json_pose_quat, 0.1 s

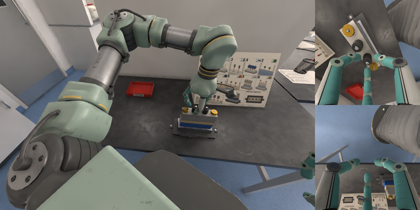R 326 -204 1032, 0 0 -100, 0 100 0, 41, tips 0 -29 146, 24 14 146, -24 14 146. L 447 116 984, 0 1 -100, -87 -49 0, 37, tips 0 27 147, 23 -13 146, -23 -13 146. Base. Head 37 46. Camera 90 48 1332, 56 42 -72, 60 -80 0
{"right": {"position": [0.326, -0.204, 1.032], "rotation": [0.001, 0.000, -1.000, 0.000], "gripper": 0.041, "thumb": [0.000, -0.029, 0.146], "index": [0.024, 0.014, 0.146], "middle": [-0.024, 0.014, 0.146]}, "left": {"position": [0.447, 0.116, 0.984], "rotation": [0.002, -0.863, 0.505, 0.002], "gripper": 0.037, "thumb": [0.000, 0.027, 0.147], "index": [0.023, -0.013, 0.146], "middle": [-0.023, -0.013, 0.146]}, "base": [0.000, 0.000, 0.000], "head": [0.642, 0.800]}

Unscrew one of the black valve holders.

{"right": {"position": [0.327, -0.204, 1.032], "index": [0.025, 0.014, 0.147], "middle": [-0.025, 0.014, 0.147]}, "left": {"position": [0.447, 0.116, 0.979], "rotation": [0.002, -0.860, 0.511, 0.002], "index": [0.023, -0.014, 0.146], "middle": [-0.024, -0.014, 0.147]}, "head": [0.640, 0.800]}
